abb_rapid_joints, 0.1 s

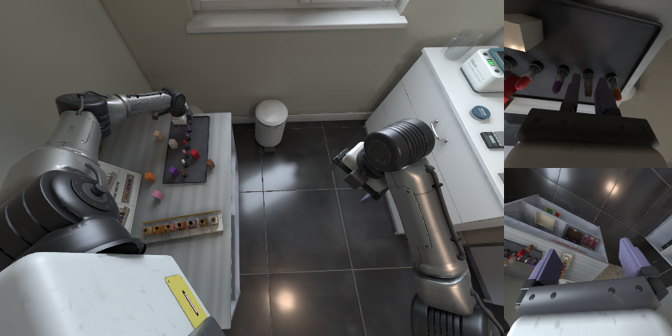R joints 63 8 -60 95 62 -115 73, 492 18 382, 0 0 -100, 0 -100 0, 94. L joints 9 66 -39 60 81 -54 -55, 331 671 55, 0 0 -100, 63 78 0, 26. Torso joints 522. Base. Camera 198 45 857, 26 30 -92, 76 -65 0
T_ROB_R: MoveAbsJ [62.5,8.3,-60.1,95.2,62.3,-115.1,73.3], vmax, fine, tool0;
T_ROB_R: g_MoveTo 94.0;
T_ROB_L: MoveAbsJ [9.2,65.9,-39.4,60.2,81.2,-53.9,-55.4], vmax, fine, tool0;
T_ROB_L: g_MoveTo 26.4;
Set_torso [521.6];
Set_base [0.0,0.0,0.0];

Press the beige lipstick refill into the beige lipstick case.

T_ROB_L: MoveAbsJ [9.7,64.6,-39.7,58.6,80.5,-53.5,-55.9], vmax, fine, tool0;
Set_base [0.1,-0.1,0.0];
